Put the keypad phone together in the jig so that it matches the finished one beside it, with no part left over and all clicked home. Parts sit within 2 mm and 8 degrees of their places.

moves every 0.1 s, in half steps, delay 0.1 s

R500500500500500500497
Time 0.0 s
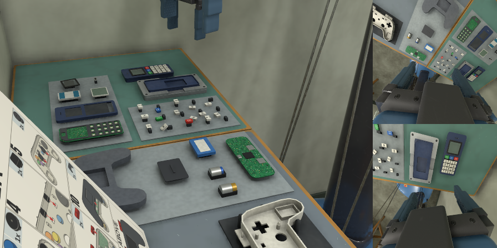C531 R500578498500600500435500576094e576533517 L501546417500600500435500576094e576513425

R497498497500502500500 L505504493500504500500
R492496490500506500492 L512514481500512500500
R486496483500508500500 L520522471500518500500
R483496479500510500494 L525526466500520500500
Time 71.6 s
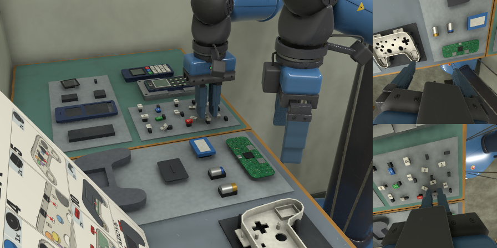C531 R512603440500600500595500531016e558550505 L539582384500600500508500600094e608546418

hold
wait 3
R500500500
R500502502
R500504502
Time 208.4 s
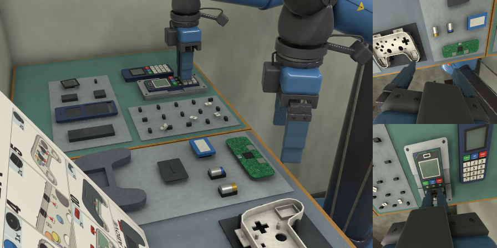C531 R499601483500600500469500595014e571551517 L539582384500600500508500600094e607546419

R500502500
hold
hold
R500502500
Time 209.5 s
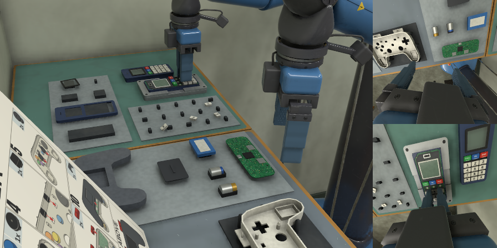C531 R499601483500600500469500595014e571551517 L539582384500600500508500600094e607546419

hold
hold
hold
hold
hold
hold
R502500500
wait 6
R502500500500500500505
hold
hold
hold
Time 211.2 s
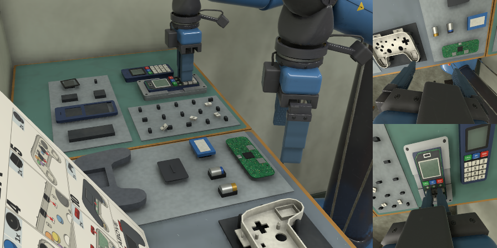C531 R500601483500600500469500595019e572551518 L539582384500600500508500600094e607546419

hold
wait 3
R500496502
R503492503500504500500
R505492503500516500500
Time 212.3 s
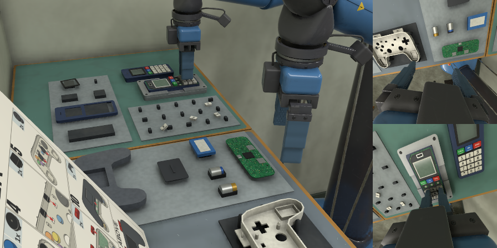C531 R501600484500600500489500599019e572551518 L539582384500600500508500600094e608546418

R502500502500534500500
R504500501500532500500
R505500503500532500500
R503498503500532500500
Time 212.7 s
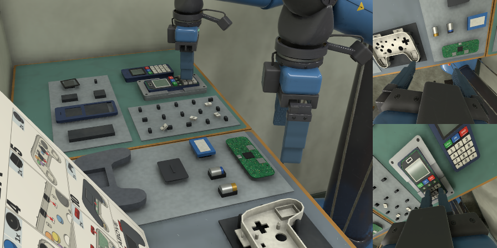C531 R501600484500600500515500599019e573550518 L539582384500600500508500600094e608546418

R502498502500532500500
R502500502500532500500
R502500502500532500500
R503500503500532500500
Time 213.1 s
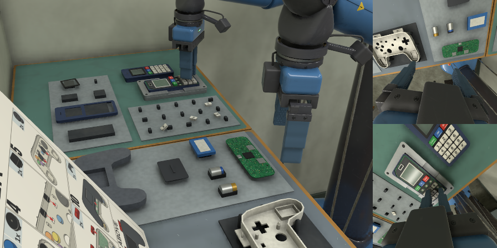C531 R502600485500600500539500592019e574550519 L539582384500600500508500600094e607546419

R503500503500534500500
R503500503500534500500
R505500503500532500500
R504500501500532500500
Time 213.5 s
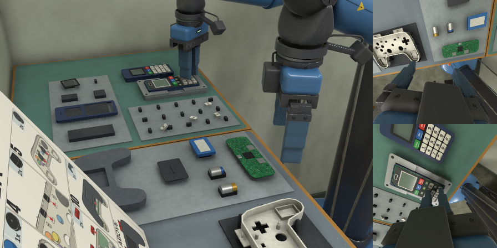C531 R503600485500600500561500579019e575550519 L539582384500600500508500600094e608546418

R502498502500532500500
R502498502500532500500
R502500502500532500500
R503500503500532500500
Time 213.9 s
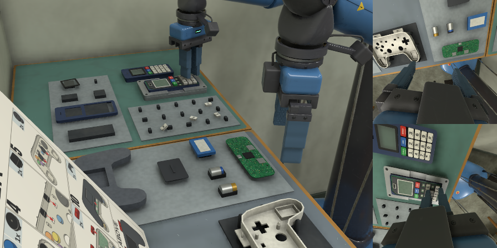C531 R503600486500600500579500561019e575550519 L539582384500600500508500600094e608546418

R503500503500532500500
R504500501500532500500
R504500501500532500500
R502500502500522500500
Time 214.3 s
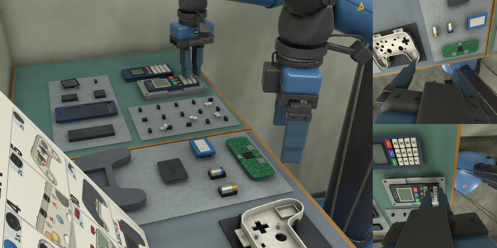C531 R504600486500600500592500539019e576550520 L539582384500600500508500600094e607546419

R503502503500512500500
hold
hold
hold
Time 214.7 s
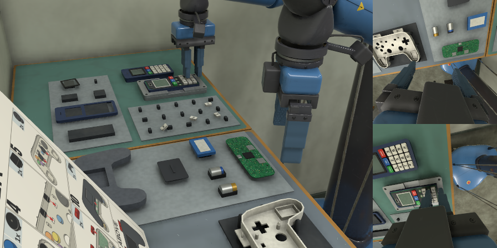C531 R504601487500600500595500531019e576550520 L539582384500600500508500600094e608546418

hold
R500502500
hold
R500502500
R500504500
R502504500
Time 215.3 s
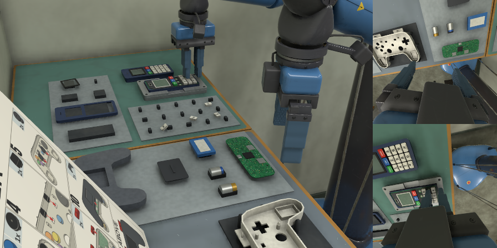C531 R504601487500600500595500532019e576550520 L539582384500600500508500600094e607546419

R502504500
hold
R500506502
hold
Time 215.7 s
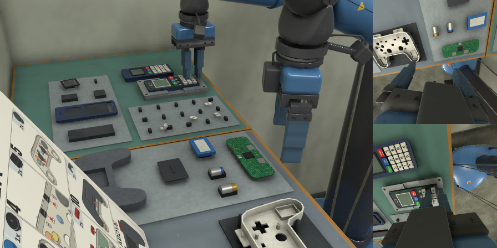C531 R504602486500600500595500532019e577550520 L540582384500600500508500600094e607546419

R500508502
R500510502
R502512500
hold
R500500500
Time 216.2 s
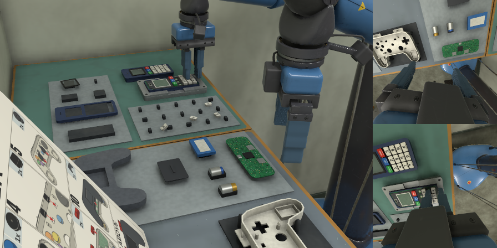C531 R504602486499600500595501531019e577550520 L540582384500600500508500600094e608546419

hold
R500502500500500500500
hold
hold
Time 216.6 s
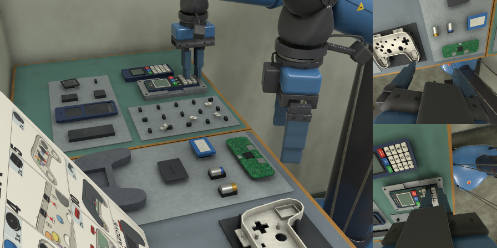C531 R504602486500600500595500531019e577550520 L539582384500600500508500600094e607546418

hold
R503492493
R506482482500500498497
R512486461500496500500
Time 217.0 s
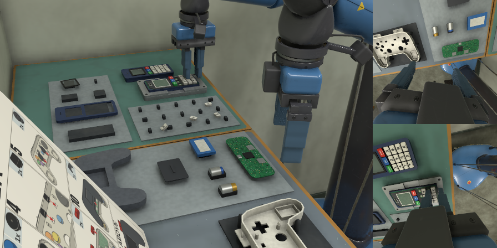C531 R505600485500600500595500531019e576550520 L539582384500600500508500600094e608546418

R518494441500494500500
R522498432500492500500
R523498429500492500500
R524498431500492498500
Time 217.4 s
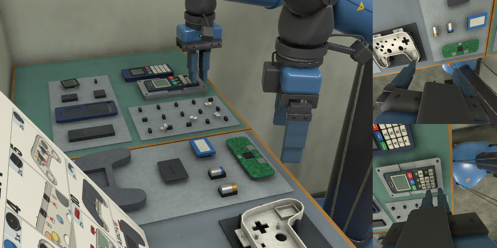C531 R509599472500600500593500536016e572551520 L539582384500600500508500600094e607546418

R521498430500492498500
R521500430498494500500
R519500430498494500500
R520504432500492498500
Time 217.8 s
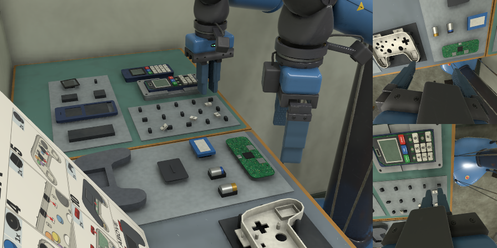C531 R514599457500600500591500541016e565551515 L539582384500600500508500600094e607546418

R519510438500492498500
R512522463498496500500
R505528487
R502520500
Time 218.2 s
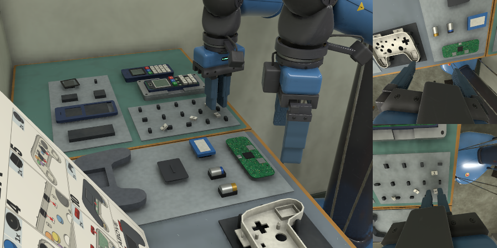C531 R517603446500600500589500545016e563551511 L539582384500600500508500600094e607546418

hold
hold
hold
hold
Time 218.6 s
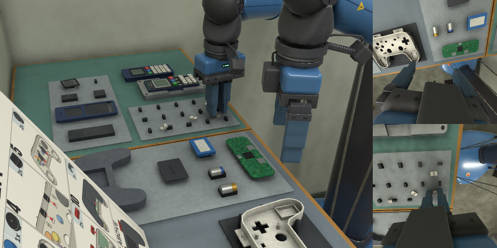C531 R517604446500600500589500545016e563551512 L539582384500600500508500600094e607546419

R500500500
R500502500
R500504500
R500504500
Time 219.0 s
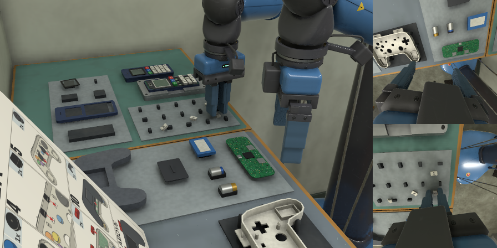C531 R517605446500600500589500545016e563551512 L539582384500600500508500600094e608546418

R500504500
R500504500
hold
hold
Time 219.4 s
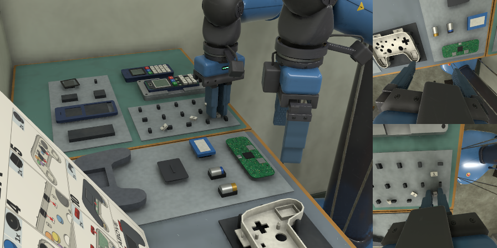C531 R517606446500600500589500545016e563551512 L539582384500600500508500600094e607546419

hold
R500500502500500500497
hold
hold
R500498500500500500497
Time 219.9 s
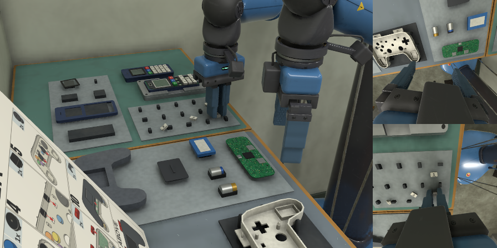C531 R517606446500600500589500545013e563551512 L539582384500600500508500600094e607546419

hold
R500500500500500500497
hold
hold
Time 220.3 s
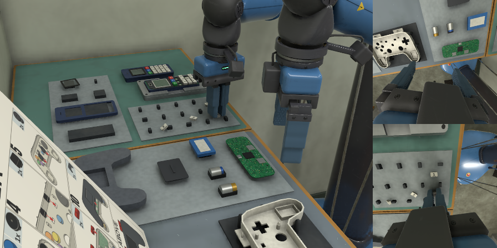C531 R517606446500600500589500545009e563551512 L539582384500600500508500600094e608546418

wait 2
R502486500500498500500
R502472500500496500500
R500472500500484500500
R498480502500472500500
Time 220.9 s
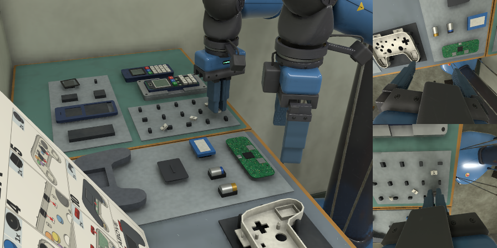C531 R518601446500600500586500550009e563551512 L539582384500600500508500600094e608546418

R497486507500468500500
R496490511500468500500
R495494513500466500500
R495498515500466500500
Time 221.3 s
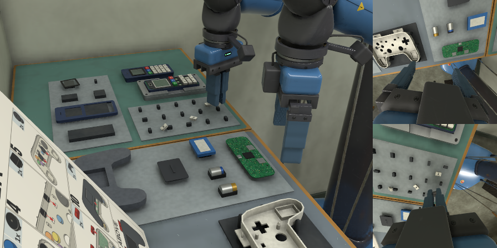C531 R517599448500600500571500570009e563551512 L539582384500600500508500600094e608546418

R493498516502468500500
R493498516502468500500
R493500516500468500500
R493500516500466500500
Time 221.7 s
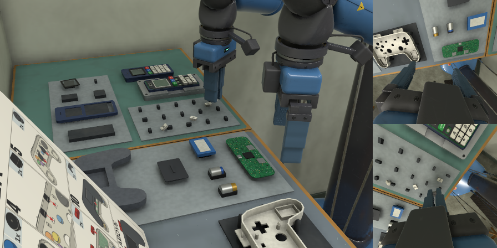C531 R515599452500600500551500586009e564551514 L539582384500600500508500600094e607546419

R493500516500466500500
R495500515500468500500
R493500516500468500500
R493500516500468500500
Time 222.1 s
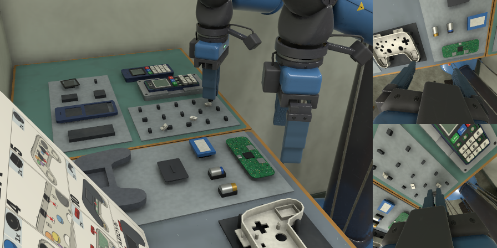C531 R513599455501600500527500596009e565551515 L539582384500600500508500600094e608546418

R493500516500468500500
R493498516500466500500
R495498515500466502500
R495500515500468502500
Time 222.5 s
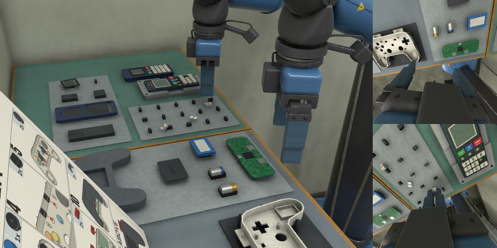C531 R512599459500600500501500600009e566551516 L539582384500600500508500600094e608546418

R493500516500468500500
R493500516500468500500
R495500515500468500500
R493500516500468500500
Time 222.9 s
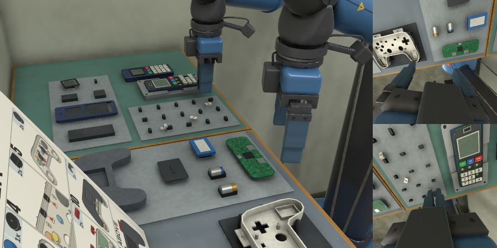C531 R511599462500600500476500597009e568551517 L539582384500600500508500600094e608546418

R493500516502466500500
R495500515502466500500
R493500516500468500500
R493498516500468500500
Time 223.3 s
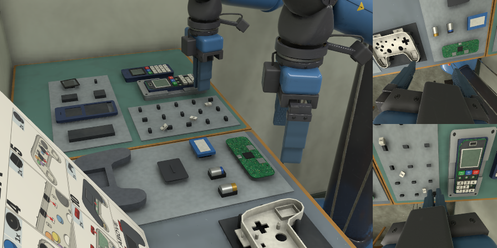C531 R509599466500600500452500588009e569551518 L539582384500600500508500600094e608546418

R493498516500468500500
R494500518500468500500
R493500516500466500500
R493500516500466502500
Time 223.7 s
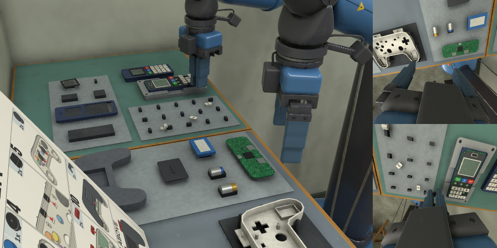C531 R507599469500600500431500572009e570551518 L539582384500600500508500600094e608546418

R495500515500468502500
R495498515500468500500
R493498516500468500500
R493500516500468500500
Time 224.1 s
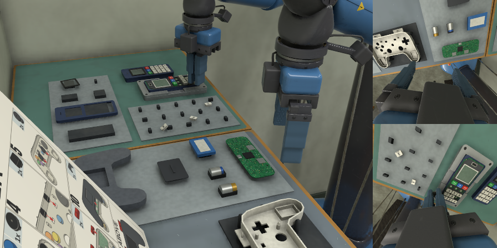C531 R506599473500600500415500552009e571551519 L539582384500600500508500600094e608546418

R493500516502466500500
R495500515502466500500
R493500516500468500500
R493500516500468500500
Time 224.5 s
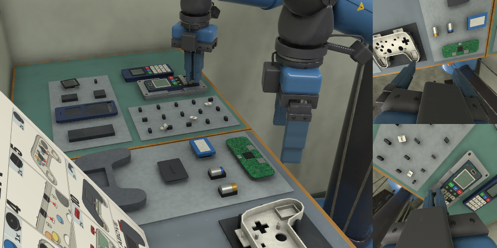C531 R504599476500600500404500529009e571551519 L539582384500600500508500600094e608546418

R493498516500468500500
R493498516500468500500
R495500515500466500500
R495500515500466500500
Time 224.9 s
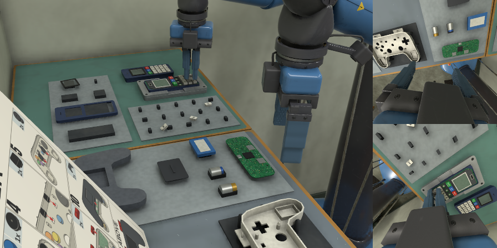C531 R503599480500600500400500503009e572551519 L539582384500600500508500600094e608546418

R493500516500468502500
R493498516500468502500
R493498516500468500500
R493500516500470500500
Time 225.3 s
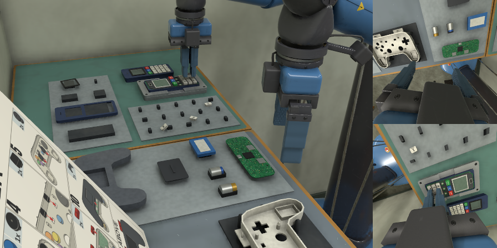C531 R502599483500600500402500478009e573551518 L539582384500600500508500600094e608546418

R492506518500480500500
R492512520
R497508513502498500500
hold
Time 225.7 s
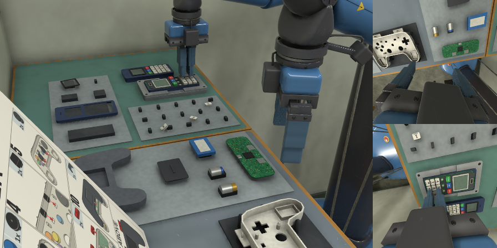C531 R500600487500600500405500469009e573551518 L539582384500600500508500600094e608546418

hold
hold
R500500500
R500502500
hold
